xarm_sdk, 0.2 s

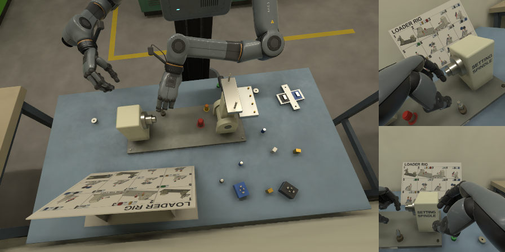R 398 -352 193, 40 54 -74, 91 -33 26, 29, tips 17 24 124, 26 69 125, 6 70 125, -13 40 66. L 478 -178 131, 8 -29 -95, -98 16 -13, 20, tips 17 -21 123, 26 -72 125, 6 -43 75, -13 -41 66. Base. Camera 851 -77 752, -40 -1 -92, 10 99 -5
right.set_servo_cartesian([398.0, -352.2, 193.2, 160.9, -38.5, 82.4])
right.set_gripper_position(256)
right.move_thumb(17.1, 24.2, 123.7)
right.move_index(25.5, 69.2, 124.7)
right.move_middle(5.6, 69.8, 124.6)
right.move_ring(-13.1, 40.2, 66.5)
left.set_servo_cartesian([477.6, -178.4, 131.4, -172.4, -15.8, -101.2])
left.set_gripper_position(176)
left.move_thumb(16.6, -21.2, 123.2)
left.move_index(25.8, -71.8, 124.8)
left.move_middle(5.6, -43.3, 74.5)
left.move_ring(-13.1, -40.6, 66.4)
base.move(0.0, 0.0, 0.0)

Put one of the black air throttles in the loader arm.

right.set_servo_cartesian([398.0, -352.3, 193.1, 160.9, -38.5, 82.3])
right.set_gripper_position(257)
right.move_thumb(17.2, 24.2, 123.7)
right.move_index(25.5, 69.3, 124.7)
right.move_middle(5.6, 69.8, 124.7)
right.move_ring(-13.3, 40.6, 66.2)
left.set_servo_cartesian([459.9, -173.3, 132.5, -175.0, -12.7, -108.3])
left.set_gripper_position(175)
left.move_thumb(16.7, -21.3, 123.2)
left.move_index(26.1, -72.0, 124.8)
left.move_middle(5.6, -43.3, 74.6)
left.move_ring(-13.3, -40.6, 66.5)
